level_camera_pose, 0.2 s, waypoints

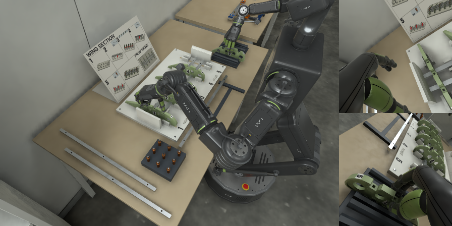R 389 834 1167, -2 100 -5, -51 -5 -86, 8, tips 15 36 125, 24 59 125, 6 59 126, -10 40 66, -22 39 59. L -73 701 600, -1 100 1, 90 1 -43, 94, tips 15 8 124, 24 -101 125, 7 -101 125, -10 -40 66, -21 -39 60. Base. Camera 884, 0 78 62, 100 0 0
R597708542498600495449495414008t500500500i500500500m500500500r500500500l500500500 L482675400499600501590501457094t500500500i500500500m500500500r500500500l500500500 B500500500

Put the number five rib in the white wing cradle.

R597707542498600495449495414000t502520492i498489496m499490494r500500497l501500498 L482675400499600501590501457093t500500499
